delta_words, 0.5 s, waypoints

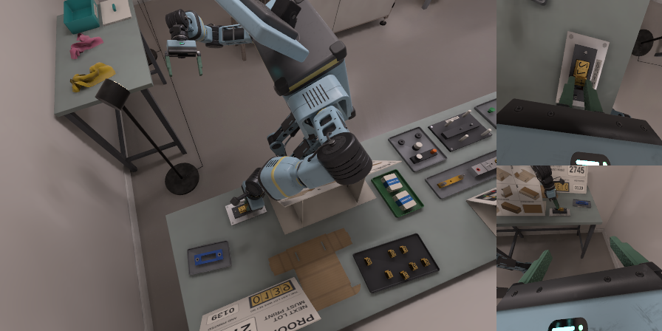R -307 667 768, 12 50 -86, -90 -31 -30, 110. L -72 928 285, -25 96 -10, -34 0 94, 18. Base. Camera 988, -7 89 45, 100 8 0

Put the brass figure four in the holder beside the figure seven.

R right 0 tipaway 0 L left 2 down 10 tipaway 0 close 6 B500500500
